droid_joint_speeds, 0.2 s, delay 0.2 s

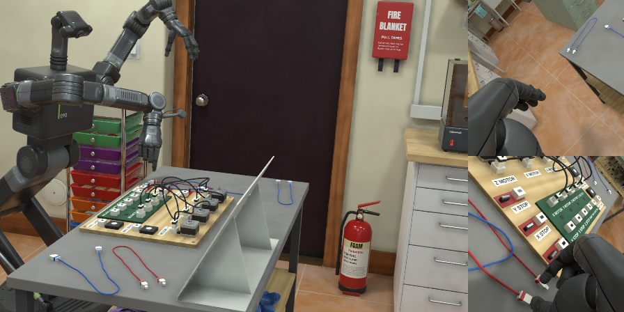R joints 109 15 -108 82 -106 98 -58, 571 -113 921, -1 0 -100, 54 -84 0, 8, tips 15 29 124, 15 63 125, 6 43 74, -10 40 66, -22 39 59. L joints 4 136 39 99 123 -77 35, 407 268 1260, 0 0 -100, -100 0 0, 96, tips 15 12 123, 21 -106 124, 4 -106 125, -13 -107 122, -28 -104 102. Torso joints 231. Base. Camera 1767 -1789 1498, -45 85 -25, 88 48 5

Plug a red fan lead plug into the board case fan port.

[0.00, 0.00, 0.00, -0.01, 0.00, 0.00, -0.01, 0.89, 0.000, 0.000, 0.000, 0.000, 0.000, 0.000, 0.000, 0.000, 0.000, 0.000, 0.000, 0.000, 0.000, 0.000, 0.000, -0.01, 0.00, 0.00, -0.01, 0.00, 0.00, 0.00, 0.00, 0.000, 0.000, 0.000, 0.000, 0.000, 0.000, 0.000, 0.000, 0.000, 0.000, 0.000, 0.000, 0.000, 0.000, 0.000, 0.000, 0.000, 0.000, 0.00]
